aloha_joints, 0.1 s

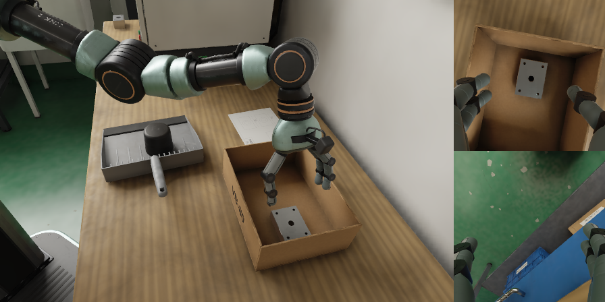R joints 26 0 86 0 -113 -90, 544 -237 793, 0 0 -100, 0 100 0, 126, tips 0 -75 146, 12 74 147, -12 74 147. L joints 61 16 48 22 -94 44, 728 346 944, 30 -18 -94, -60 -80 -3, 95, tips 0 57 146, 12 -56 146, -12 -56 147. Torso joints 660. Camera 774 -35 1368, -34 64 -68, 86 50 4
[1.067, 0.277, 0.837, 0.382, -1.645, 0.773, 0.76, 0.000, 0.057, 0.146, 0.012, -0.056, 0.146, -0.012, -0.056, 0.147, 0.458, -0.002, 1.508, -0.003, -1.965, -1.572, 1.00, 0.000, -0.075, 0.146, 0.012, 0.074, 0.147, -0.012, 0.074, 0.147, 0.660]

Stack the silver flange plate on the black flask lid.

[1.058, 0.274, 0.824, 0.382, -1.625, 0.768, 0.76, 0.000, 0.057, 0.146, 0.012, -0.056, 0.147, -0.012, -0.056, 0.147, 0.459, -0.002, 1.508, -0.003, -1.965, -1.572, 1.00, 0.000, -0.075, 0.146, 0.012, 0.074, 0.147, -0.012, 0.074, 0.147, 0.660]
